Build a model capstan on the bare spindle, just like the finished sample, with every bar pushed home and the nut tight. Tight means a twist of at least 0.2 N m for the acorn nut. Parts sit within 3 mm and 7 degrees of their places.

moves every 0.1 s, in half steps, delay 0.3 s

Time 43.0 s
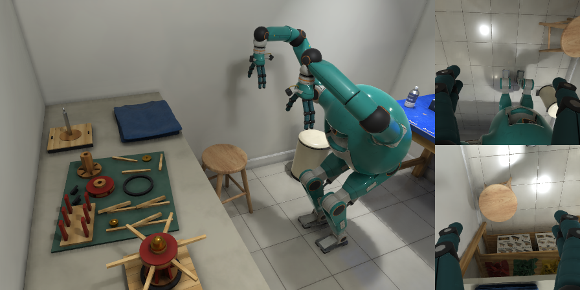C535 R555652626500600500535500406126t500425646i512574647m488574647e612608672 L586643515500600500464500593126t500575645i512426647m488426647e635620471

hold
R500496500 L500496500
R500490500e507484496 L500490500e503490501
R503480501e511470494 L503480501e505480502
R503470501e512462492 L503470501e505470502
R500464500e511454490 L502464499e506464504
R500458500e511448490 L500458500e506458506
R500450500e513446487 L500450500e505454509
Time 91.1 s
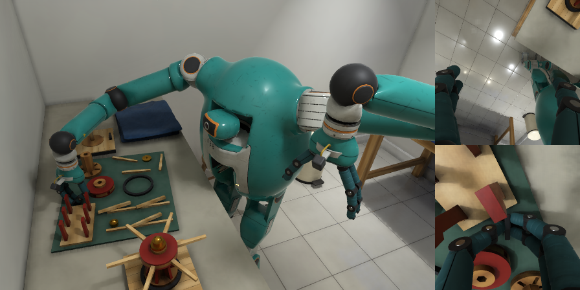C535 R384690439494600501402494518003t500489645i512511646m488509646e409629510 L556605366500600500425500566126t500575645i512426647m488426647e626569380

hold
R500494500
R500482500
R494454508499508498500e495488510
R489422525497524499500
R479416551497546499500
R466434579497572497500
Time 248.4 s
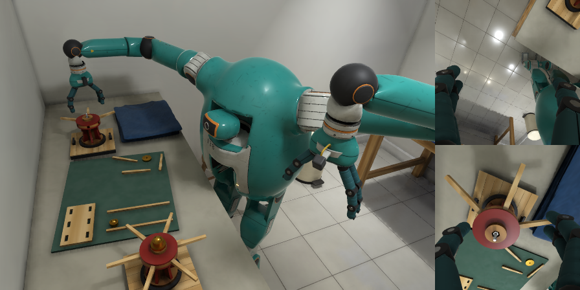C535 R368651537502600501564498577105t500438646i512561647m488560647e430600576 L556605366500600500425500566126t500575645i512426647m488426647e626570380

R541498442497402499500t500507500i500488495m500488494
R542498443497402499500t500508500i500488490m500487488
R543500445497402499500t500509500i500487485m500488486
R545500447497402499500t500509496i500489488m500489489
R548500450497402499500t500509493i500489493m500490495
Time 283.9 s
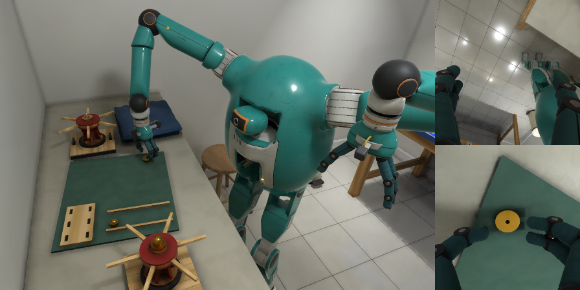C535 R432689504502600497570497429047t500468629i512532631m488532631e440567544 L577605374500600500426500567126t500575645i512426647m488426647e648570387

R500514500
hold
hold
hold
Rt500510500i500491500m500492500
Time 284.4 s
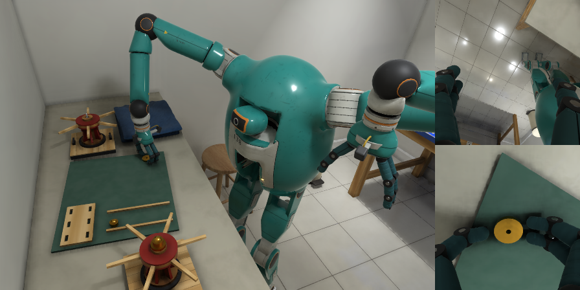C535 R432695505503600498570497429047t500468629i512532631m488532631e438570538 L577605374500600500426500567126t500575645i512426647m488426647e648570387

Rt500513500i500488500m500488500
Ri500488500m500488500
Rt500500499i500500499m500499499
Rt500502498i500499498m500498498
Rt500507495i500496496m500494496
Rt500510495i500493496m500492496
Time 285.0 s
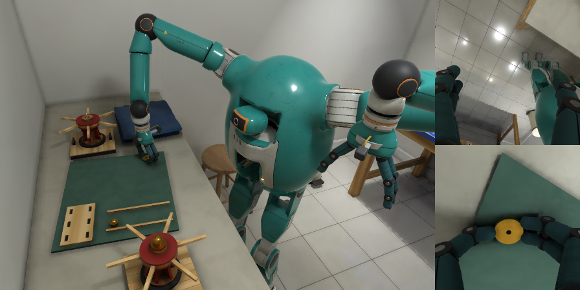C535 R432695505503600498570497429030t500477630i512523631m488524631e438570538 L577605374500600500426500567126t500575645i512426647m488426647e648570387

Ri500493497
Rt500511496i500491497m500490497
Rt500509496i500492497m500491497
Rt500508497i500493498m500493498
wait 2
R500494500
R500488500
R500482500
R500472500
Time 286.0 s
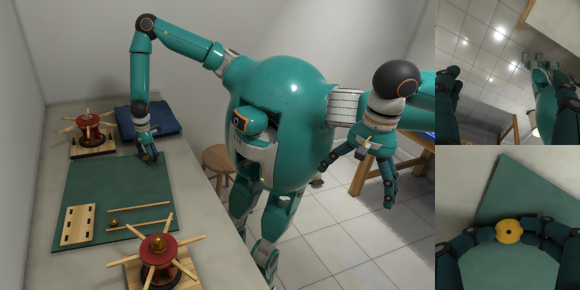C535 R432695505503600498570497429029t500477629i512523630m488524630e438570538 L577605374500600500426500567126t500575645i512426647m488426647e648570387

R498438501m500492497e522482564
R498404501t500510496i500492497m500491497e533504622
R493390504501504502500t500511495i500490496m500490496e539546647
R484392508503508501500e533584628
R465396514502514499500t500512494i500489495m500489495e525586591
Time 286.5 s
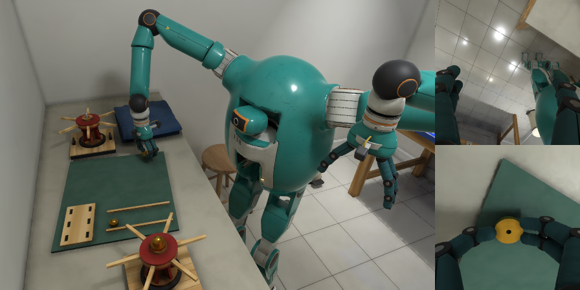C535 R432686505503600498570497429029t500477629i512523630m488524631e441567547 L577605374500600500426500567126t500575645i512426647m488426647e648570387

R446410522502522499500e517562549
R427426527500532500500e509526520
R413448536502538499500
R401466538503542501500
R395484540501544502500
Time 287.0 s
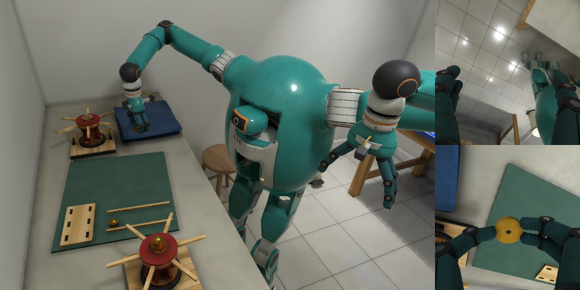C535 R425658507502600497562496422027t500478629i512522630m488523630e449585577 L577605374500600500426500567126t500575645i512426647m488426647e648570387

R395496540500546500500
R398500541500546500500
R397502544500544500500
R398504543501544502500e472448400
R407512536501540502500t500512493i500492497m500489495e468486401
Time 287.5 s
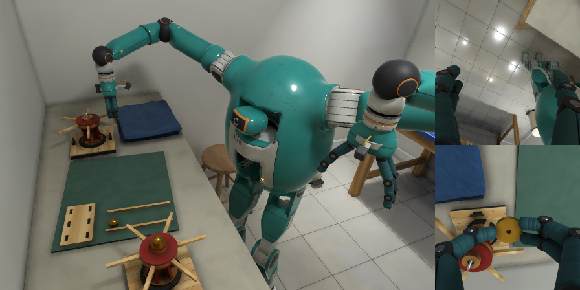C535 R398650518502600497527496404027t500478629i512521630m488523630e448579573 L577605374500600500426500567126t500575645i512426647m488426647e648570387

R416522533500536500500e462522407
R432520523499528503500e470528424
R468518511e482522460
hold
hold
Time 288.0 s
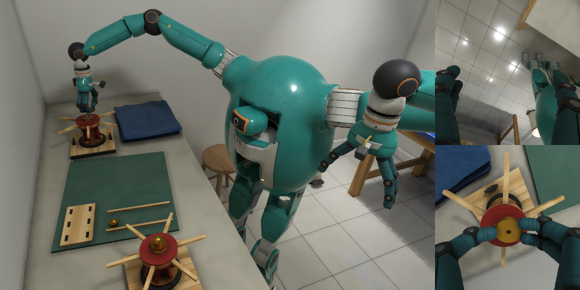C535 R372651528501600496488496401027t500478629i512520629m488523630e441569548 L577605374499600499426500567126t500575645i512426647m488426647e648569387

hold
hold
R501504502503502508500
R505508502504502511500
R506508500501500508500
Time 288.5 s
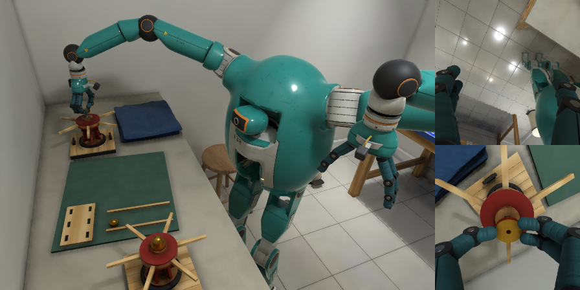C535 R368653529500600496483496402027t500478629i512520630m488523630e438572543 L577605374500600500426500567126t500575645i512426647m488426647e648570387

R502508499
R500510500
R498512501
hold
hold
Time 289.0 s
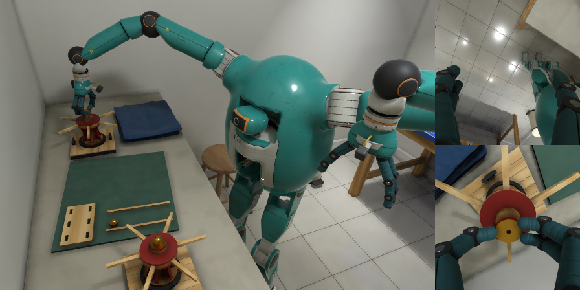C535 R369655530494600497482496402027t500478629i512520629m488524630e440569546 L577605374500600500426500567126t500575645i512426647m488426647e648570387

hold
hold
R499506503
R499514503
R499516503
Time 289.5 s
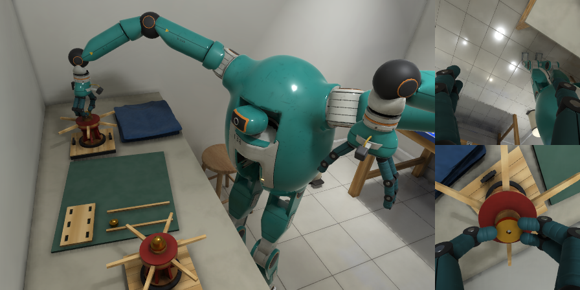C535 R369657529494600497482497402027t500478629i512520630m488524631e440570545 L577605374500600500426500567126t500575645i512426647m488426647e648570387

R498514501
R498510501
hold
hold
hold
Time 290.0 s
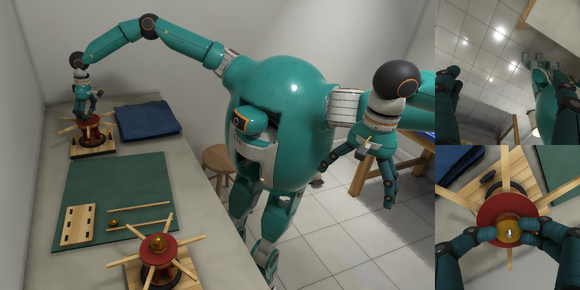C535 R369660529494600498482497402027t500478629i512521630m488524631e439571545 L577605374500600500426500567126t500575645i512426647m488426647e648570387

Rt500506497i500496499m500494498
Rt500501500i500499500m500499500
Rt500498500i500502500m500502500
Rt500497500i500503500m500503500
Rt500495500i500505500m500505500
Rt500490501i500509500m500509501
Rt500492501i500508501m500509502
Rm500504500
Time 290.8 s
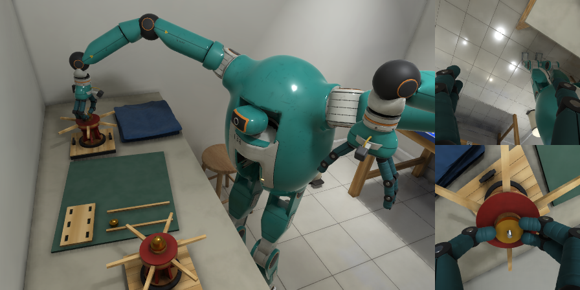C535 R369660530494600498482497402031t500476629i512522630m488526630e439571545 L577605374500600500426500567126t500575645i512426647m488426647e648570387

Rt500498500
Rm500498499
R500486500i500501500
R500464500
R500460500
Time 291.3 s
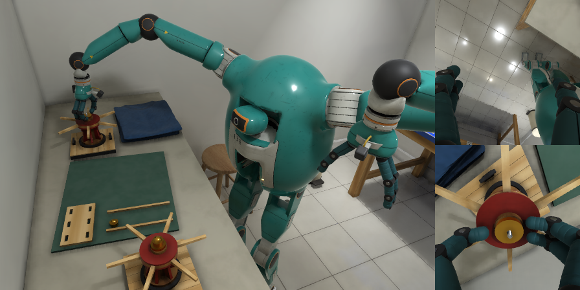C535 R369660530494600498482497402047t500467630i512531631m488532631e439571545 L577605374500600500426500567126t500575645i512426647m488426647e648570387

hold
hold
R500502500
hold
Rt500499502i500502502m500502502
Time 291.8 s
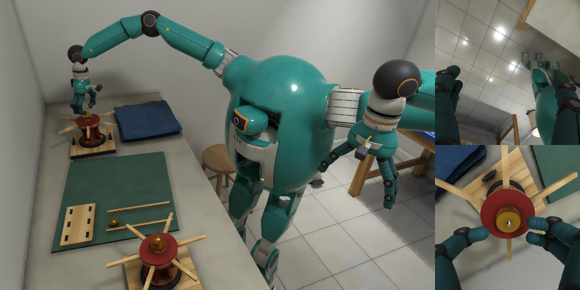C535 R369654530494600498482497402047t500467630i512531631m488532631e440569546 L577605374500600500426500567126t500575645i512426647m488426647e648570387

Rt500490510i500511510m500511510
Rt500479516i500526516m500526516
R500500500t500465514i500532514m500532514
Rt500471508i500528508m500527508
Rt500480501i500515502m500515502
Rt500489498i500510499m500510499
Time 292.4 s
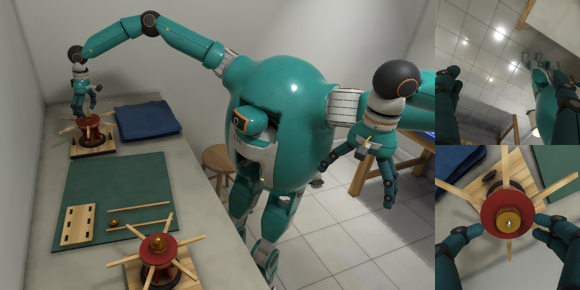C535 R369654530494600498482497402078t500454642i512548643m488549644e440569546 L577605374500600500426500567126t500575645i512426647m488426647e648570387

Ri500505499
Rt500497499
hold
R500474500
R500428500
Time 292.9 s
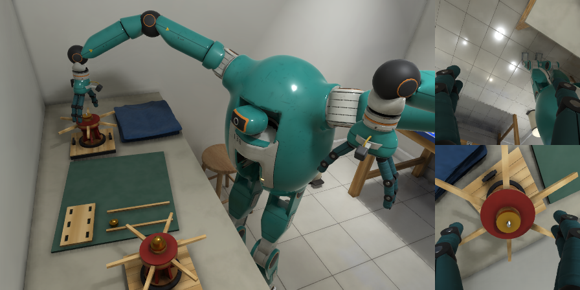C535 R369654530494600498482497402126t500426645i512573647m488573647e440569546 L577605374500600500426500567126t500575645i512426647m488426647e648570387

R500396500
R500388500
R500414500502500499500
R499460498
R500494500
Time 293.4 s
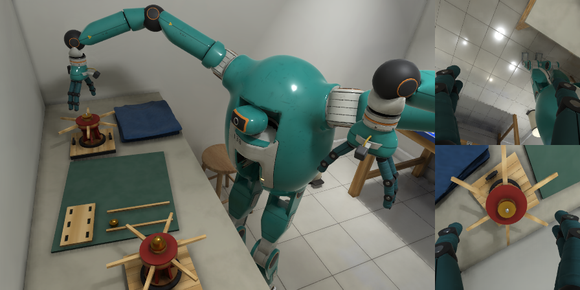C535 R369637530494600497482496402126t500425645i512574647m488574647e443564548 L577605374500600500426500567126t500575645i512426647m488426647e648570387

hold
hold
hold
R501498502
hold
R501496504498498501500
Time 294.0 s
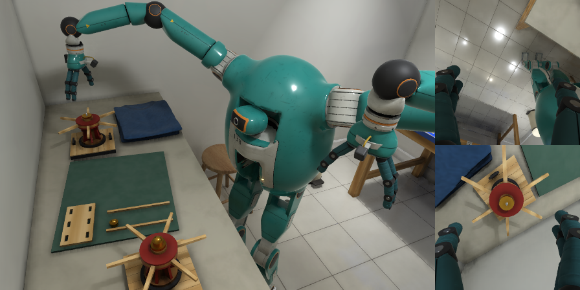C535 R369629530494600498482497402126t500425645i512574647m488574647e444561548 L577605374500600500426500567126t500575645i512426647m488426647e648570387

R502494506
R503492508496498501500
R505492509496496499500
R505492509496496499500
R506494511494496502500
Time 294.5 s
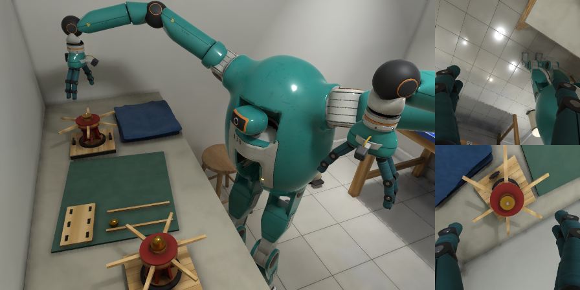C535 R369628531494600497483496402126t500425645i512574647m488574647e445561549 L577605374500600500426500567126t500575645i512426647m488426647e648570387

R506494511494496500500e511500520
R508494510494494500500e508500516
R509494508492494501500e508502523
R511498507491492499500e508506525
R510502505491492499500e507508521
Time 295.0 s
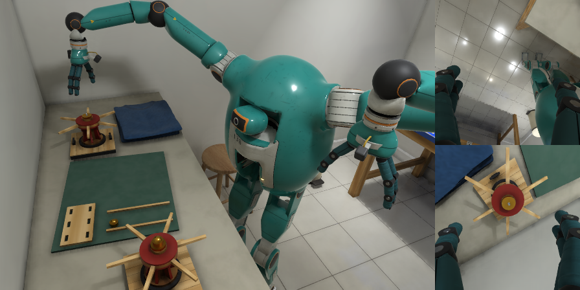C535 R371626533494599492487491401126t500425645i512574647m488574647e447561555 L577605374500600500426500567126t500575645i512426647m488426647e648570387

R511506502489490499500
R514508497489488498500
R514508491487488498500
R515512489487486498500e502522525
R517514482487484498500e500528525
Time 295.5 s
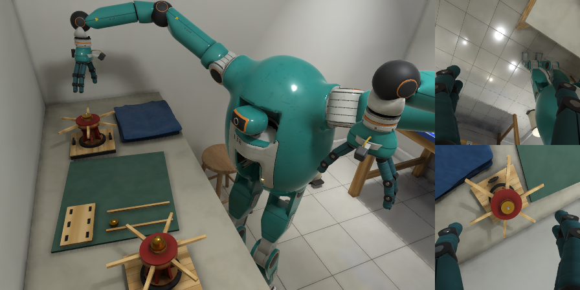C535 R373626535495598483494482402126t500425645i512574647m488574647e449563562 L577606374500600500426500567126t500575645i512426647m488426647e648570387

R516516473487482498500e496528520
R517518464486480496500e494528515
R520520459484478497500e491530511
R521520451485476499500e490532508
R521514442485474499500e489530504
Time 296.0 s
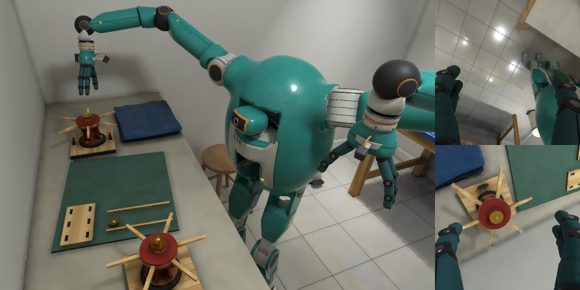C535 R378630530500595470508470405126t500425645i512574647m488574647e449569568 L577605374500600500426500567126t500575645i512426647m488426647e648570387

R523514437485472499500e483530499
R525510430485470501500e480526492
R529506423485468501500e478524486
R530510420487466500500e476530481
R529510416486464503500e473532475
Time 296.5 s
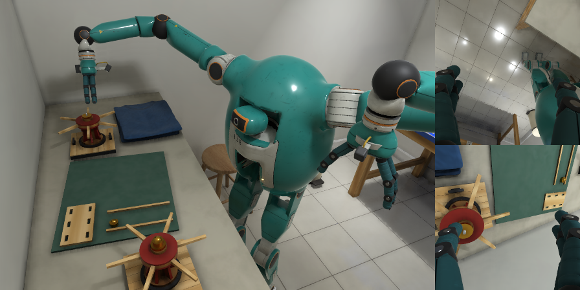C535 R384635515511590458529457414126t500425645i512574647m488574647e446577569 L577606374500600500426500567126t500575645i512426647m488426647e648570387

R529516412489462504500e469530464 Le501500502
R530522407491460503500e467526452
R533516404491458505500e467524446
R537514403492456509500e467520439
R539512402493454511500e468514431
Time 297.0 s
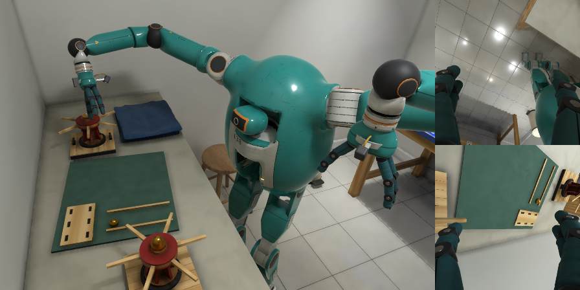C535 R392638493525585454556448435126t500425645i512574647m488574647e439585563 L577605374500600500426500567126t500575645i512426647m488426647e648570387

R541506402496454512500e472506425
R541504404498454513500e477498421
R542504407499454515500e481492418
R542502412502454518500e486486416
R540494419503454520500e493480418
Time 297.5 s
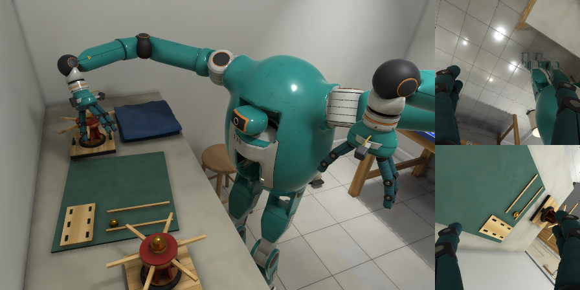C535 R403641466536585462581451468126t500425645i512574647m488574647e430590545 L577605374500600500426500567126t500575645i512426647m488426647e648569387

R538490426503456520500e498474420
R537488435503460520500e503472427
R534484440505462521500e508468430
R529480448505464521500e514464434
R526480453505466521500e515464440
